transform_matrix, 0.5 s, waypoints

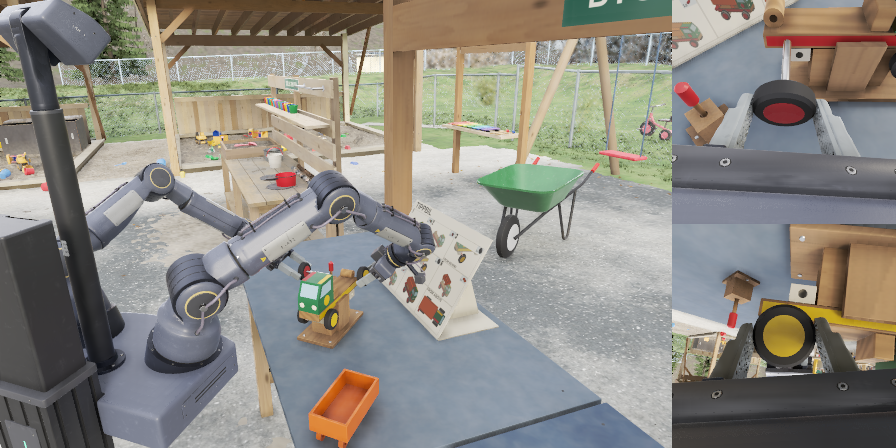R 518 -420 134, 22 73 -65, -97 10 -22, 54. L 547 -207 112, -4 -88 -47, -99 11 -12, 55. Base. Camera -657 -802 715, 88 35 -32, 36 -93 -4
right matrix: 0.095 -0.970 0.223 0.518 -0.676 0.102 0.730 -0.420 -0.731 -0.220 -0.646 0.134; gripper: 0.054
left matrix: -0.156 -0.987 -0.037 0.547 -0.461 0.106 -0.881 -0.207 0.873 -0.121 -0.472 0.112; gripper: 0.055
base: 0.000 0.000 0.000

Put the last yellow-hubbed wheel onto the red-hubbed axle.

right matrix: 0.109 -0.974 0.198 0.506 -0.534 0.111 0.838 -0.434 -0.839 -0.197 -0.508 0.074; gripper: 0.045
left matrix: -0.156 -0.987 -0.047 0.540 -0.467 0.116 -0.877 -0.211 0.870 -0.114 -0.479 0.111; gripper: 0.045
